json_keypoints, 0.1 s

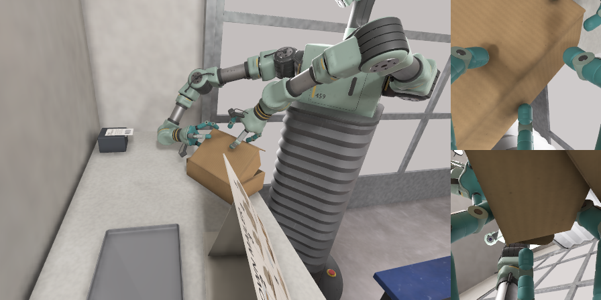R 283 -382 145, -16 96 22, -95 -9 -30, 64, tips 0 -40 147, 36 21 147, -34 20 147. L 302 -259 187, -16 -60 -79, -16 -77 62, 81, tips 0 49 146, 42 -25 146, -41 -25 146. Base. Camera 1044 154 549, -76 -47 -44, -56 83 8
{"right": {"points": [302.4, -498.0, 119.3, 323.3, -378.7, 158.1, 243.1, -386.2, 132.6], "thumb": [0.0, -39.7, 146.5], "index": [35.6, 21.0, 146.5], "middle": [-34.3, 20.0, 146.8]}, "left": {"points": [320.3, -187.2, 281.8, 293.5, -297.9, 218.6, 309.7, -219.7, 156.1], "thumb": [0.0, 49.0, 146.3], "index": [42.2, -24.6, 146.2], "middle": [-41.4, -24.8, 146.2]}, "base": [0.0, 0.0, 0.000]}

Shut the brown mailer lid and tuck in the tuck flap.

{"right": {"points": [302.8, -498.5, 119.7, 321.1, -379.3, 157.6, 246.0, -386.5, 133.8], "thumb": [0.0, -36.7, 146.5], "index": [32.6, 19.5, 146.5], "middle": [-31.8, 18.0, 146.8]}, "left": {"points": [323.7, -187.2, 279.4, 297.6, -298.6, 216.5, 313.0, -219.0, 153.2], "thumb": [0.0, 49.9, 146.7], "index": [42.4, -24.5, 146.1], "middle": [-38.5, -33.2, 146.4]}, "base": [-0.1, 0.0, 0.000]}
